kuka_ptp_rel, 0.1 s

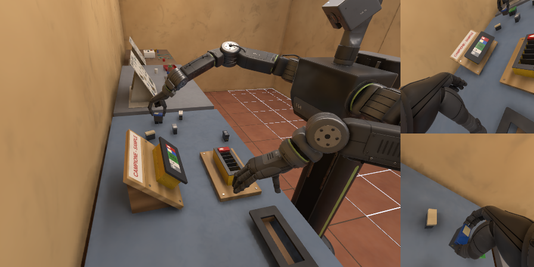R joints 103 41 -122 70 73 -50 64, 683 -331 98, 0 0 -100, 92 -39 0, 39, tips 13 14 104, 20 65 105, 5 65 105, -9 34 48, -18 34 44. L joints 115 74 -113 116 -96 53 -159, 500 280 172, 0 0 -100, -91 41 0, 81, tips 13 10 103, 18 -89 104, 3 -90 105, -11 -90 102, -24 -88 86. Torso joints 697. Base. Camera 748 598 539, -25 -82 -51, -96 27 4

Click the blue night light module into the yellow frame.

R: PTP_REL {A1 1.92, A2 1.31, A3 -0.44, A4 4.44, A5 -0.61, A6 -1.40, A7 1.35}
R: GRIP(24.2)
L: PTP_REL {A1 -0.01, A2 -0.03, A3 0.00, A4 -0.05, A5 0.03, A6 0.00, A7 -0.03}
